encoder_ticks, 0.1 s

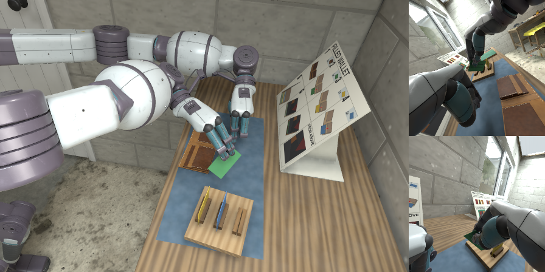R joints 139 1 -114 79 -131 111 -33, 897 57 127, 56 -27 -78, 27 -83 48, 0, tips 22 51 153, 29 66 154, 6 67 154. L joints 118 30 -78 43 136 -81 -81, 940 180 57, -3 -34 -94, -2 94 -34, 0, tips 30 -54 100, 26 -60 154, 8 -54 94. Torso joints 282. Base. Camera 816 -443 632, 3 74 -67, 100 1 5
3625,2056,751,2951,561,3313,1669,0,22,51,153,29,66,154,6,67,154,3388,2390,1156,2534,3598,1131,1121,0,30,-54,100,26,-60,154,8,-54,94,282,0,0,2048

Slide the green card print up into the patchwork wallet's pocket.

3640,2052,752,2948,635,3315,1770,0,25,76,142,29,49,146,7,59,150,3392,2391,1152,2535,3601,1132,1122,0,31,-55,101,26,-60,154,8,-54,93,280,0,0,2048
